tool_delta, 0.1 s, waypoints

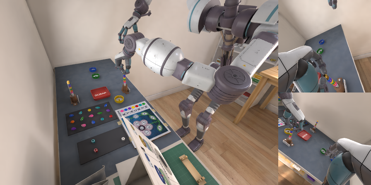R -63 295 1092, 0 100 0, -83 0 -55, 119, tips 21 -13 152, 30 130 154, 6 130 155. L -90 413 771, 0 100 0, 75 0 -66, 0, tips 21 -44 134, 31 -71 137, 9 -55 88. Base. Camera 557, 2 59 81, 100 -3 0

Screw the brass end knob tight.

R500500500 L500500502500500498500t498489497i502510496m500500499 B500500500
